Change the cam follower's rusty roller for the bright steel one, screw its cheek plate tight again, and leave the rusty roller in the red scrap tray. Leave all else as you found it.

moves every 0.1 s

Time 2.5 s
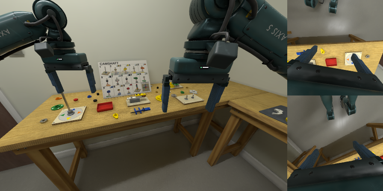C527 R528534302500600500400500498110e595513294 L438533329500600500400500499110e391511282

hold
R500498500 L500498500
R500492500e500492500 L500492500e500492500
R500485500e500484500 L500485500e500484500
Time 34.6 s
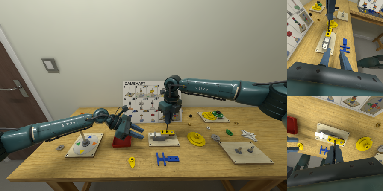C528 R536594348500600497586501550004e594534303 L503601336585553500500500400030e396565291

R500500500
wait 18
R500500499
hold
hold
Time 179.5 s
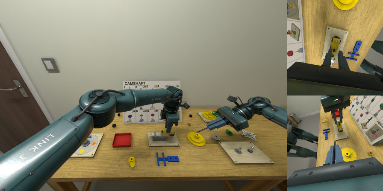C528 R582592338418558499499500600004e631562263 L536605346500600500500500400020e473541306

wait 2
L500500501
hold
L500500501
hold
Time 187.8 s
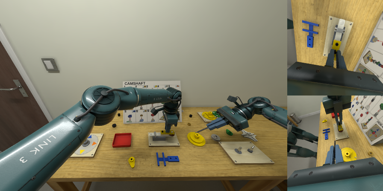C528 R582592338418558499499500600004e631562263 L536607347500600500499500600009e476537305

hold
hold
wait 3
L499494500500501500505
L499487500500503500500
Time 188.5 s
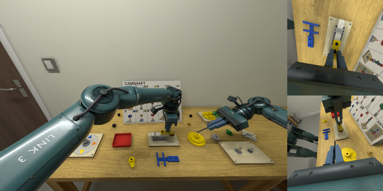C528 R582592338418557499499500600004e631562263 L536605347500600500501500600014e476537305

L499487500500506500500
L500491499500509500500
L501494499500510500500
L501496498500511500500
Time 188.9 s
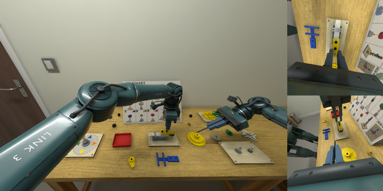C528 R582592338418558499499500600004e631562263 L536601346500600500514500599014e475534304

L500497497500512500500
L500498497500512500500
L500499496500513500500
L501500495500513500500
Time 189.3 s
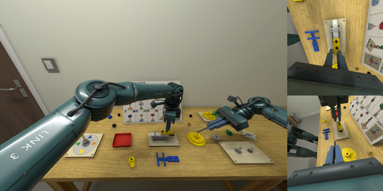C528 R582592338418558499499500600004e631562263 L536600345500600500533500594014e474534305

L501500495500513500500
L501500495500514500500
L501500495500515500500
L501500494500515500500
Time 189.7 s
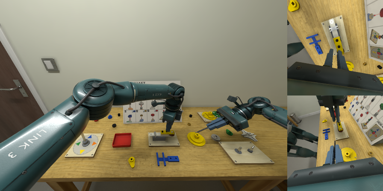C528 R582592338418558499499500600004e631562263 L536600342500600500553500585014e473533305

L502501493500515500500
L503501493500516500500
L503502492500516500500
L502502492500516500500
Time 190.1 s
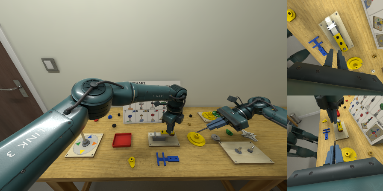C528 R582592338418558499499500600004e631562263 L537601339500600500572500569014e472533305

L502501492500517500500
L502500491500517500500
L503500491500517500500
L503501492500517500500
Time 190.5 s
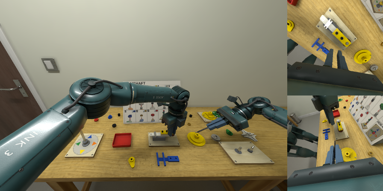C528 R582592338418558499499500600004e631562263 L538601335500600500588499548014e471532305

L503501491500518500500
L503501491500518500500
L503501492500517500500
L502501492500517500500
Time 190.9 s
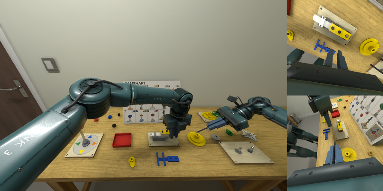C528 R582592338418558499499500600004e631562263 L540602332500600500597500523014e471533306

L502501492499518500500
L502502493499518500500
L502502493500518500500
L502502494500518500500
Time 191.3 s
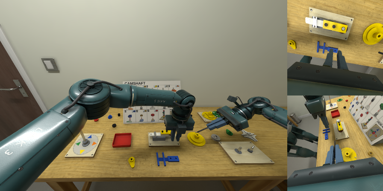C528 R582592338418558499499500600004e631562263 L540602329500600500600500494014e471533306

L502502495500518500500
L502502495500517500500
L501503494500517500500
L501503493500518500500
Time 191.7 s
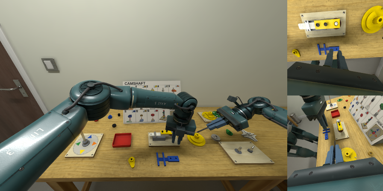C528 R582592338418558499499500600004e631562263 L541603326500600500595500468014e471534306

L502503494500518500500
L502503494500517500500
L501504494500517500500
L500504495500517500500
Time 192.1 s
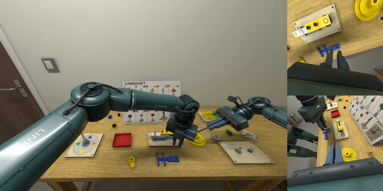C528 R582592338418558499499500600004e631562263 L542605324500600500583500444014e470535306

L500505496500516500500
L501505495500516500500
L501505496500516500500
L502505497500516500500
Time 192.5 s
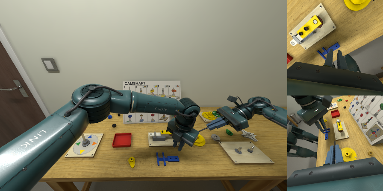C528 R582592338418558499499500600004e631562263 L542607322500600500566500425014e470537307

L502505497500515500500
L501505497500515500500
L500506497500515500500
L500507497500514500500
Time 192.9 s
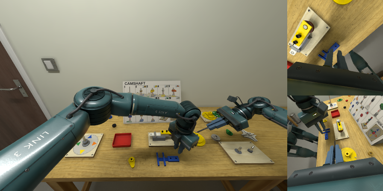C528 R582592338418558499499500600004e631562263 L543610321500600500547500412014e471539307

L500507498500514500500
L500506499500514500500
L500506499500513500500
L500506499500512500500
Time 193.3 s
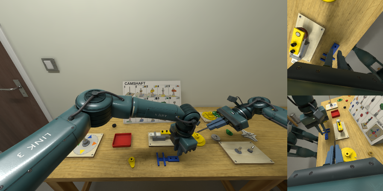C528 R582592338418558499499500600004e631562263 L543612320500600500527500404014e471541307

L500506499500511500500
L500507499500511500500
L501508499500511500500
L501509499500510500500
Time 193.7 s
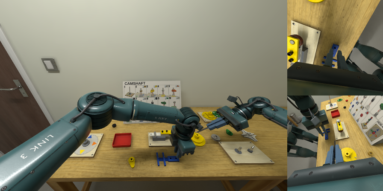C528 R582592338418558499499500600004e631562263 L543616320500600500511500401014e471543307

L500510500500509500500
L499510500500508500500
L499506500500505500500
L500502499
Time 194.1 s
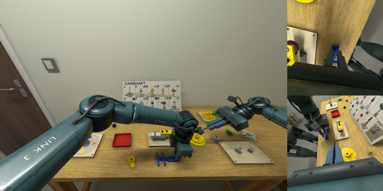C528 R582592338418558499499500600004e631562263 L543619320500600500501500400014e471545307

hold
hold
L500494502500500500506
L499487504
L498484505
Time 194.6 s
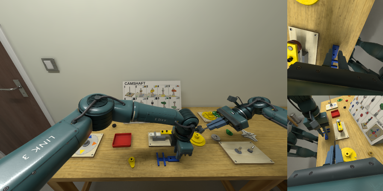C528 R582592338418558499499500600004e631562263 L543616320500600500501500400020e471544307

L498483505499500500500
L499484507
L498485509
L496485511
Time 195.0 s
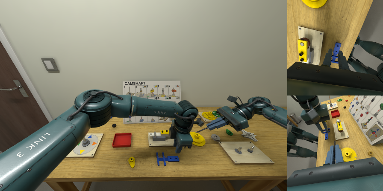C528 R582592338418558499499500600004e631562263 L542609323500600499501499400020e470541307

L495485513
L494486517
L494487520
L494489523
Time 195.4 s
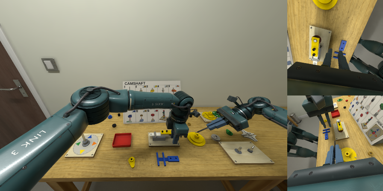C528 R582592338418558499499500600004e631562263 L539603331500600499501499400020e469539307

L495491524
L495496524
L495501523
L495504522
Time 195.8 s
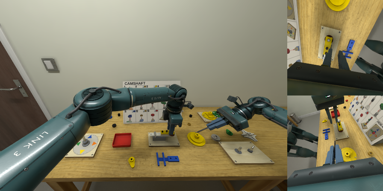C528 R582592338418558499499500600004e631562263 L537601341500600499501499400020e471540307

L496507520
L498510514
L499511507
L500513503
